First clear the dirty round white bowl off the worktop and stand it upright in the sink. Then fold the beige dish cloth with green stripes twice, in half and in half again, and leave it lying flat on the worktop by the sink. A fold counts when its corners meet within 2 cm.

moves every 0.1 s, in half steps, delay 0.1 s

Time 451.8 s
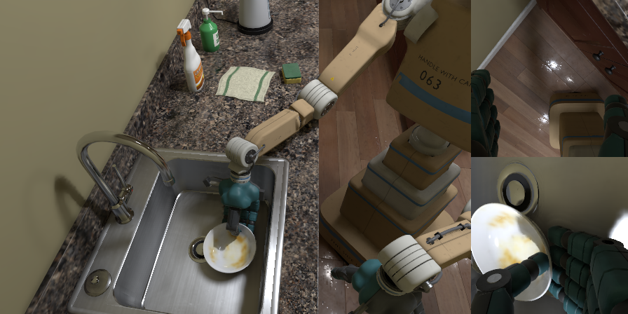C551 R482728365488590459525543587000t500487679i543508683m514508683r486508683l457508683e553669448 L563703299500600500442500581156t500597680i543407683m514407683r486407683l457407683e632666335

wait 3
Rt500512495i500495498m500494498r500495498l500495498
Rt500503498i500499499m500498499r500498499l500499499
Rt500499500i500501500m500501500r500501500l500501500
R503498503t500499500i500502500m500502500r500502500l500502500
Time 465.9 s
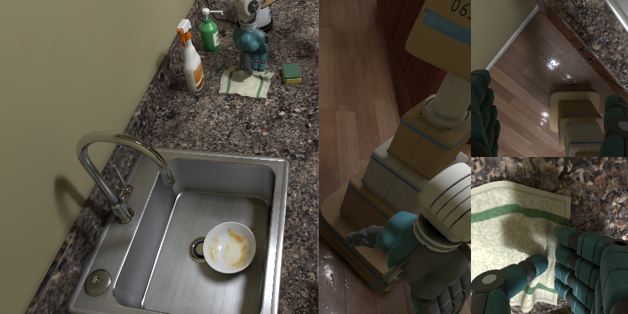C551 R499689524499600501530500595009t500484676i543519682m514519682r486519682l457519682e574605557 L563654299500600500442500581156t500597680i543407683m514407683r486407683l457407683e632614336

R503502500
hold
Rt500499501i500500501m500500501r500500501l500500501
R503502500t500502500i500498500m500498500r500498500l500498500
Rt500504499i500497500m500497500l500497500
Rt500507498i500496499m500496499r500496499l500496499
R504500498t500508497i500496499m500496499r500496499l500496499
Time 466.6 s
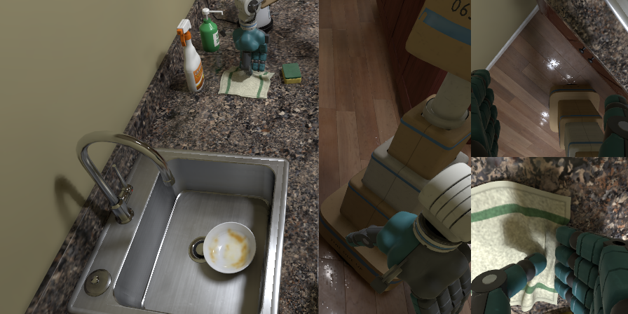C551 R499689524499600501530500595010t500483678i543519683m514519683r486519683l457519683e574605557 L563654299500600500442500581156t500597680i543407683m514407683r486407683l457407683e632613336

Rt500509497i500495499m500495499r500495499l500495499
R506500500t500509497i500495499m500495499r500495499l500495499
R506500500i500496499m500496499r500496499l500496499
Ri500497500m500497500r500497500l500497500
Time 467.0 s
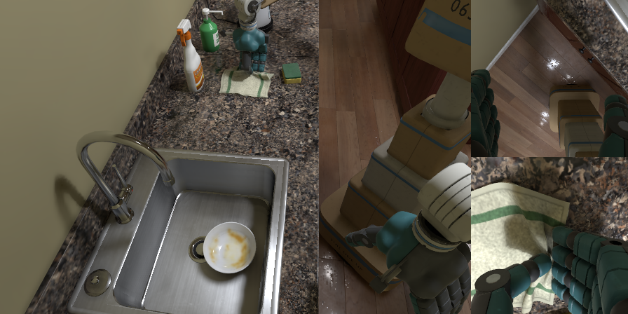C551 R499689524499600500530500595000t500490676i543514681m514514681r486514681l457514681e574605557 L562654299500600500442500581156t500597680i543407683m514407683r486407683l457407683e632614336

R503502500t500503499
Rt500502500
Rt500500501i500499500m500499500r500499500l500499500
Rt500501500
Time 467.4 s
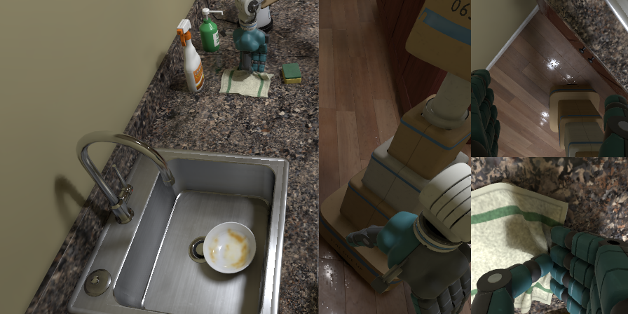C551 R499689524499600501530500595000t500491676i543512682m514512682r486512682l457512682e574605557 L563654299500600500442500581156t500597680i543407683m514407683r486407683l457407683e632614336

R504502498i500499500m500499500r500499500l500499500
Rt500503499i500498500m500498500r500498500l500498500
Rt500509496i500495499m500495499r500495499l500495499
R504500498t500510495
Rt500510495i500495498m500495498r500495498l500495498
Ri500495498m500495498r500495498l500495498
R504502498t500509496
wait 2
R504498498
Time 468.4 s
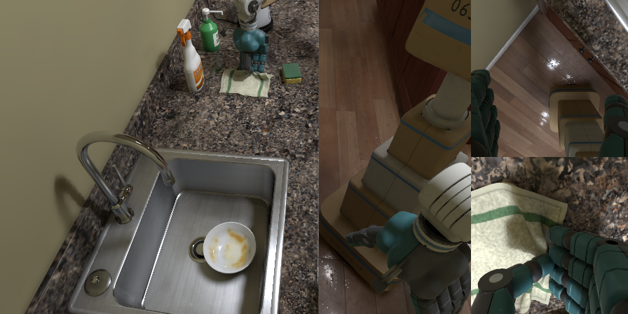C551 R499689524499600501530500595000t500493675i543510682m514510682r486510682l457510682e574605557 L563654299500600500442500581156t500597680i543407683m514407683r486407683l457407683e632614336

R504494498
R503488497t500509496
R504480496
R503474494
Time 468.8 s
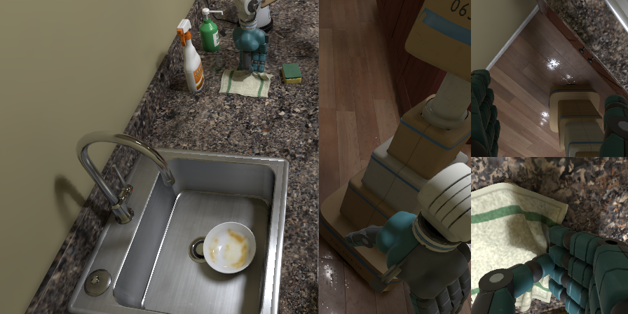C551 R499688523499600500530500595000t500494675i543510681m514510681r486510681l457510681e574604557 L562654299500600500442500581156t500597680i543407683m514407683r486407683l457407683e632614336

R503472494499500499500
R503474494
R501474493
R501474490
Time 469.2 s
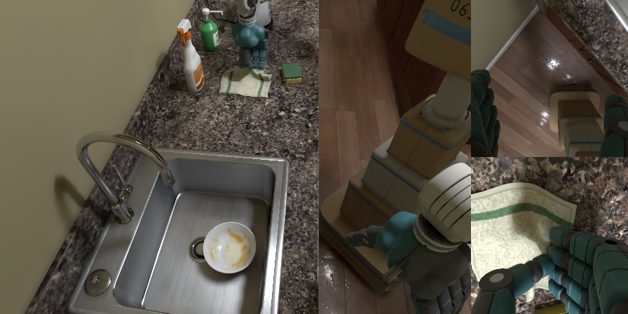C551 R499683522500600500530500595000t500494675i543510681m514510681r486510681l457510681e573601558 L563654299500600500442500581156t500597680i543407683m514407683r486407683l457407683e633614336

R500474489
R498478487
R498480487
R500484489
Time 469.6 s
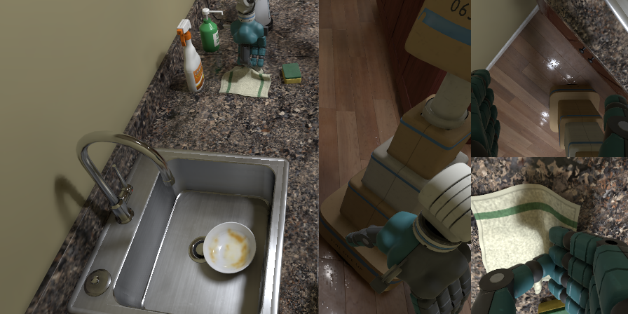C551 R498678519500600500530500595000t500494675i543510681m514510681r486510681l457510681e571599558 L563654299500600500442500581156t500597680i543407683m514407683r486407683l457407683e633614336

R501486493
R504496501t500491505i500503502m500503502r500503502l500503502
Rt500494505i500500502m500500502r500500502l500500502
Rt500495505i500499502m500499502r500499502l500499502
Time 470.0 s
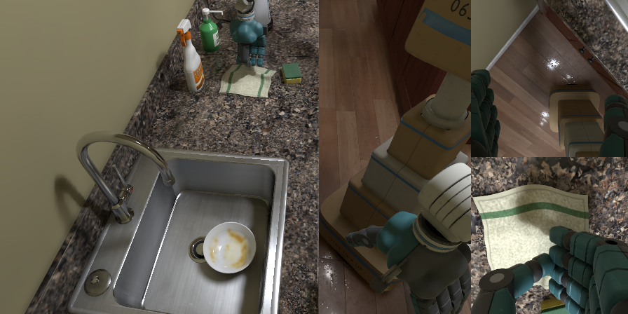C551 R498678518500600500530500595000t500492676i543511682m514511682r486511682l457511682e571598557 L563654299500600500442500581156t500597680i543407683m514407683r486407683l457407683e633614336

Rt500499503i500497501m500497501r500497501l500497501
Rt500502500i500499500m500499500r500499500l500499500
Rt500509496i500496498m500496498r500496498l500496498
R504496498t500507496i500497498m500497498r500497498l500497498
R504496496t500502499i500499500m500499500r500499500l500499500
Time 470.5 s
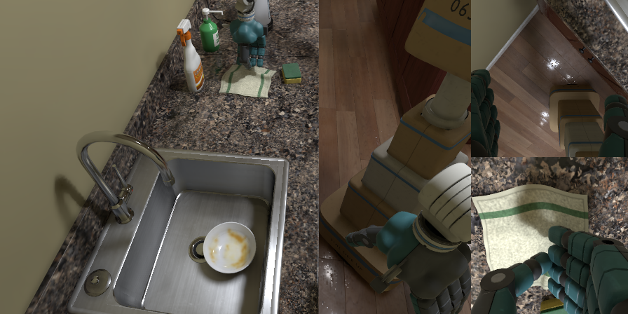C551 R498678518500600499530500595000t500491679i543508683m514508683r486508683l457508683e571599557 L563654299500600500442500581156t500597680i543407683m514407683r486407683l457407683e633614336

R501496493t500492502i500507501m500507501r500507501l500507501
R500498492500498500500t500493502i500503501m500502501r500502501l500503501
R500498492t500491501i500507500m500507500r500507500l500507500
R500498489501498501500t500495501i500502500m500502500r500502500l500502500
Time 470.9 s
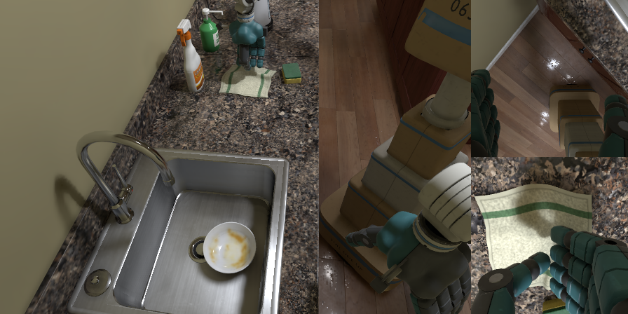C551 R497678517500600499529500596000t500487680i543512684m514512684r486512684l457512684e570600556 L563654299500600500442500581156t500597680i543407683m514407683r486407683l457407683e633614336

R499500486501498501500t500493500i500505500m500505500r500505500l500505500
R501500484t500497500i500501500m500501500r500501500l500501500
R499500486500498500500t500494500i500506500m500506500r500506500l500506500
R498500487t500497500i500501500m500501500r500501500l500501500
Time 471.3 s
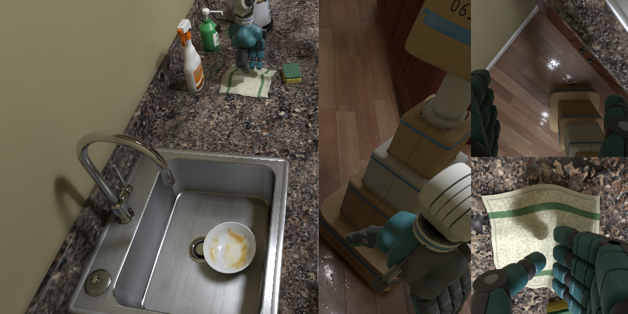C551 R496679514500600500528500596009t500481680i543516684m514516684r486516684l457516684e570603554 L563654299500600500442500581156t500597680i543407683m514407683r486407683l457407683e633614336

R498498487500498500500t500494500i500506500m500506500r500506500l500506500
R498498487t500498500i500501500m500501500r500501500l500501500
R501498490501498501500t500494500i500506500m500506500r500506500l500506500
R501498493t500490500i500510500m500510500r500510500l500510500
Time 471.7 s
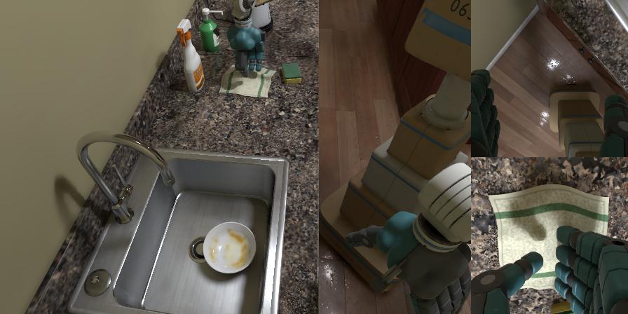C551 R495680511501600500527500596018t500477680i543520684m514520684r486520684l457520684e568607551 L563654299500600500442500581156t500597680i543407683m514407683r486407683l457407683e633614336

R503498494t500485500i500515500m500515500r500515500l500515500
Rt500482500i500517500m500517500r500517500l500517500
Rt500480500i500518500m500518500r500518500l500518500
hold
